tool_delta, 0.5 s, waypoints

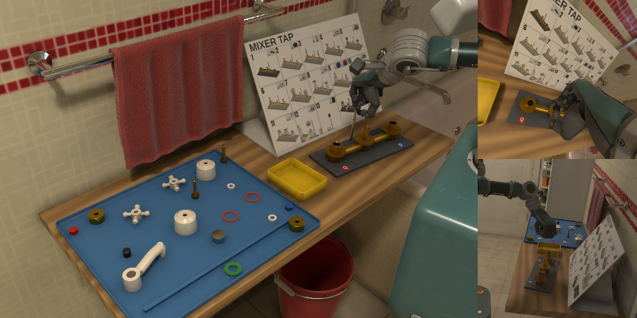R 296 551 979, 0 100 0, -29 0 96, 5, tips 18 32 107, 18 60 109, 7 45 65, -10 43 57, -22 41 52. Base. Camera 698, 0 57 82, 100 -1 0

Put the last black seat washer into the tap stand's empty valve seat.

R384542508499500521495t501502498i501496498m500500500r500499501l501499501
